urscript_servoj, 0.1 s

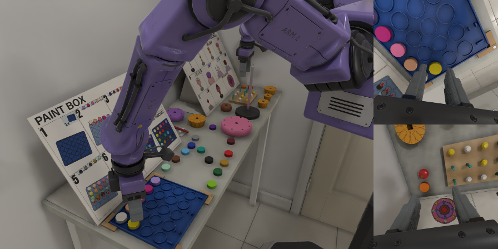R joints 104 39 48 66 -47 -77 26, 614 -359 881, 2 -7 -100, -26 96 -7, 59. L joints 160 53 -33 109 114 37 -134, 336 527 838, 0 0 -100, -87 50 0, 34. Torso joints 766. Base. Camera -70 778 1335, 60 -63 -50, -73 -69 0
servoj([1.8091, 0.6786, 0.8328, 1.1505, -0.8251, -1.3451, 0.4545]) # right
rq_move(95) # right
servoj([2.7848, 0.9335, -0.5808, 1.9108, 1.9963, 0.6413, -2.3383]) # left
rq_move(161) # left
set_torso([0.766])
set_base([0.000, 0.000, 0.0000])

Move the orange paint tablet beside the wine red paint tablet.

servoj([1.7984, 0.6736, 0.8358, 1.1316, -0.8222, -1.3432, 0.4428]) # right
set_base([0.000, 0.000, -0.0001])
